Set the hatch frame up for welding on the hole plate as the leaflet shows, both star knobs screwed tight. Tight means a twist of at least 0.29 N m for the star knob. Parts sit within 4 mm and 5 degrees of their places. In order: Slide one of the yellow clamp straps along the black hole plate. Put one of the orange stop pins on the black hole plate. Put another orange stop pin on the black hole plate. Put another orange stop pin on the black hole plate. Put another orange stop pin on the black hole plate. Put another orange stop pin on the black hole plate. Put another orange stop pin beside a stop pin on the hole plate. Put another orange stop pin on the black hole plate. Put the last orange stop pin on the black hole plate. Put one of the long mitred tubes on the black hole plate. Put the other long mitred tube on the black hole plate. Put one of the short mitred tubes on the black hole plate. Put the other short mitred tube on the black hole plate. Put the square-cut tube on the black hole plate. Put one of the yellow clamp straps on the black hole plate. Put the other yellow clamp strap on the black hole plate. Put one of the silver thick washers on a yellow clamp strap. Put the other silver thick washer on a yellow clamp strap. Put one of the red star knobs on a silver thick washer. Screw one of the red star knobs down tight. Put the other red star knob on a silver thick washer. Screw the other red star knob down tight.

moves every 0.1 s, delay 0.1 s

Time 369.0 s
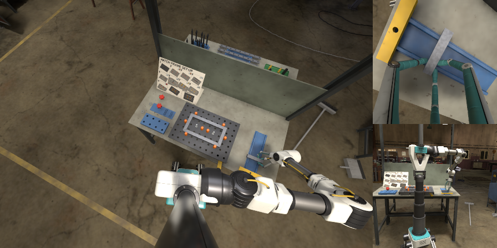C569 R641796289481598508542501591022t500474699i510507698m489508698e641653226

Rt500539484i468475479m529475480
Rt500539485i469473479m528473481
Rt500538485
Ri469472479m528472481
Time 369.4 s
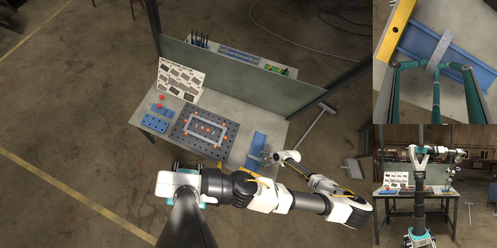C569 R641796289481598508542501591014t500476698i504508696m497508695e641653226

hold
Ri470472480m527472481
R498497499
R498494499501500501500
R497490499501500502500t500539485i472472480m526472482
R498486499501500503500
R498483499501500503500
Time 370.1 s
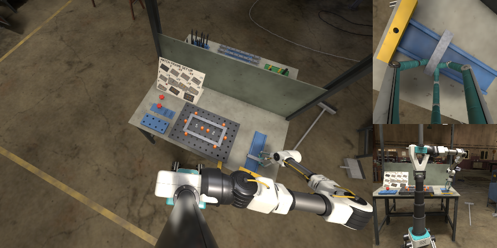C569 R640795289480598509542501591014t500476698i504507696m497507695e641652224

R498482499502500504500i472471480m525471482
R498483499502500504500
R498485499i473471481m524471483
R498487500501500503500e499501492
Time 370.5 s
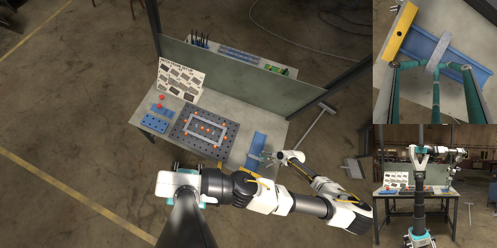C569 R640790289477597510542501591014t500476698i504507696m497507695e640650222

hold
Rt500540484i474470481m523471483
hold
Ri475470481m522471484
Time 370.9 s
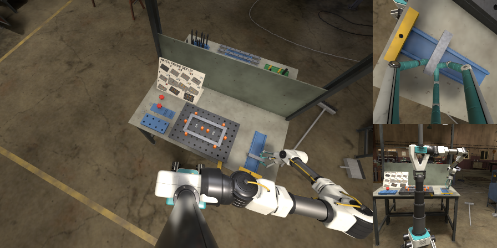C569 R640788290474596511542501591014t500476698i504507696m497507696e640651219

hold
R498498499i476470482m521470484
hold
hold
R496495501500498500500i477469482m520470485
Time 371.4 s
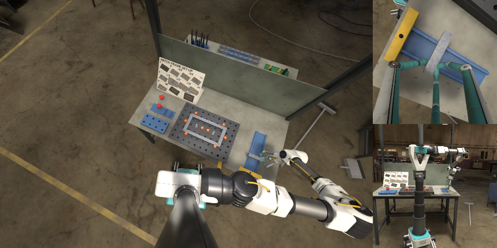C569 R639788290474596511542501591014t500476698i504507696m496507696e639651219

R493490504500497500500
R488484508500494500500i478469482m519470485
R484479511500493500500
R479474514500490501500t500541483m518470485
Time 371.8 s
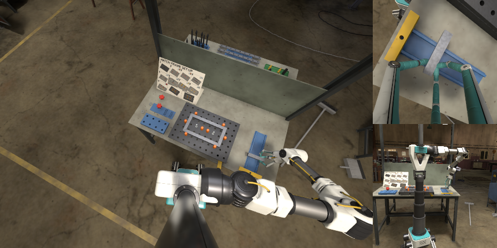C569 R637785291474596510538501592014t500475698i504507696m497507696e639650219

R476471516500488501500
R471472519500486501500i479469483m517470486
R467475523500484501500
R464482527500483501500i480468483m516470486
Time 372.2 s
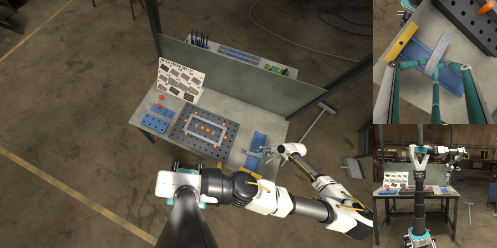C569 R628776298472596506523501597014t500475698i504506696m496506696e640650220

R462488530499482501500
R461492531499482501500m515470487
R461494530499481501500
R462493529500481501500
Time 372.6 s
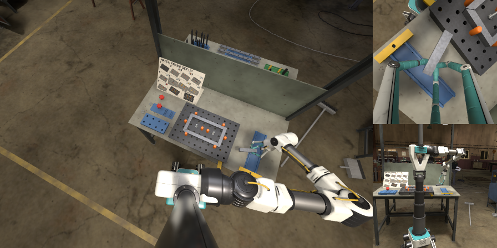C569 R618773306471596500506502600014t500475698i504506696m496506696e641652227

R462493529500482501500i481469484m515470487
R462493529500482501500
R462493528500482501500e500510542
R462493528500481501500
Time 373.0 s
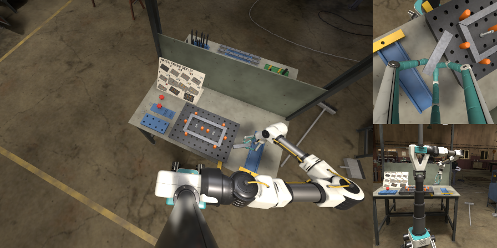C569 R606772315470595493485502599013t500474698i504506696m496506696e642657239

R461493528500481501500
R461494528500481501500
R461495529500482501500e492510548
R461495529500482501500
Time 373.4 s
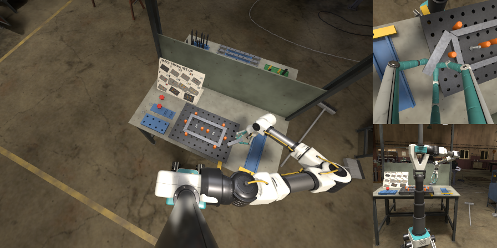C569 R594771324472595487464502593013t500474698i504506696m496506696e642661253

R460494528500482501500
R458495526500482501500
R458497525500482500500
R457500525500481500500e481508550
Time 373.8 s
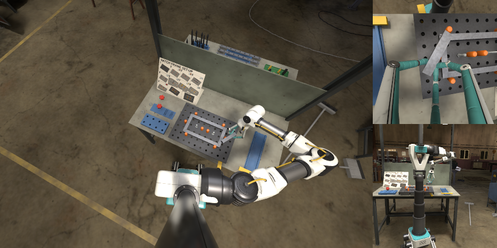C569 R581770333474595481446502584013t500474698i504506696m496506696e638664268

R456501525500481501500
R455501524499481501500
R453500523499482501500
R453500522500482501500
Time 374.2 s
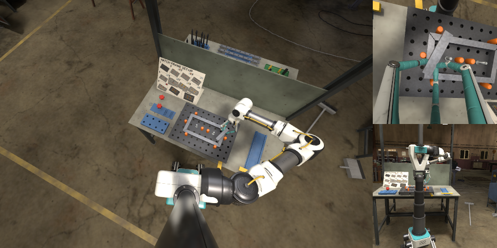C569 R568770341478594475429502570013t500474698i504506696m496506696e631666285

R454501522500482500500
R457501521500483501500
R461500520500484501500e468505537
R465502518500487501500
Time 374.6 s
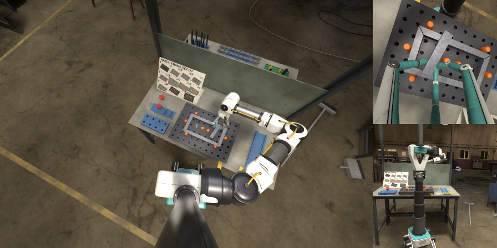C569 R554771348483594471416502555013t500474698i504506696m495506696e622670300

R468504516500489500500
R471508513500493500500
R474510511501495500500
R478511509
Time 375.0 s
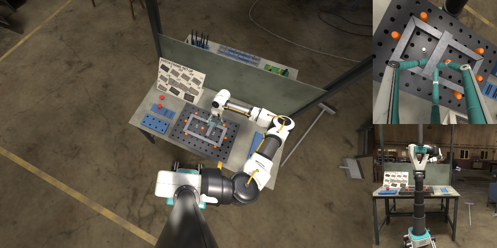C569 R544774353486594469410501544013t500474698i504506696m495506696e612672309

R481511507t500543482i482469484
R485509505
R488507503500500500500
R492504502
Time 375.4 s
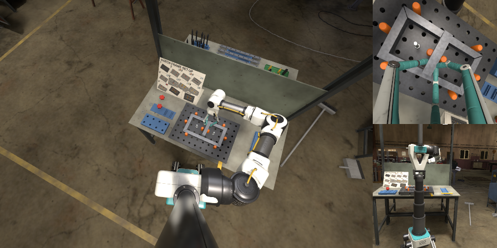C569 R538778356486594469410501543013t500474698i504506696m495506696e606676314

hold
hold
hold
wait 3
R499499498
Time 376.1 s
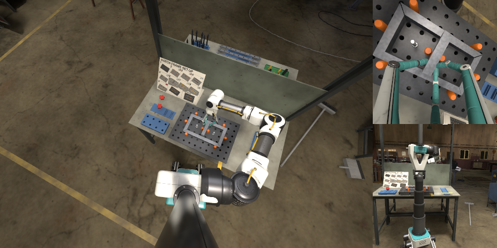C569 R537779356486594469410501543013t500474698i504506696m495506696e605676314

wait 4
R499499499500499500500
R499499501
R499500502501499499500
R499501502502499498500
R499503501503499498500
